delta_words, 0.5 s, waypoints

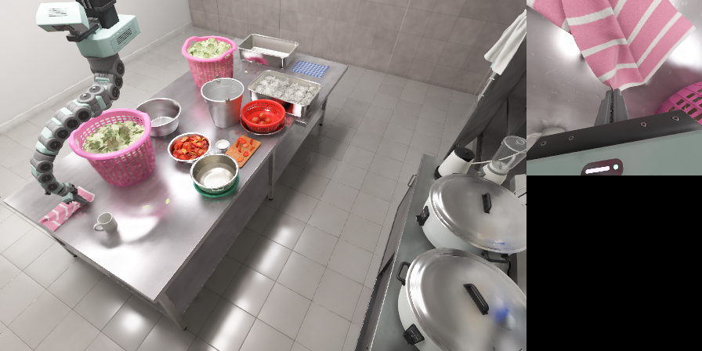R -1076 1403 1055, 19 95 24, -37 -16 91, 2. Base. Camera 2255, 0 74 67, 100 0 0

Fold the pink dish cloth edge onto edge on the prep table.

R left 60 up 55 away 61 tipaway 3 ccw 16 tipright 11 open 1 B500500500
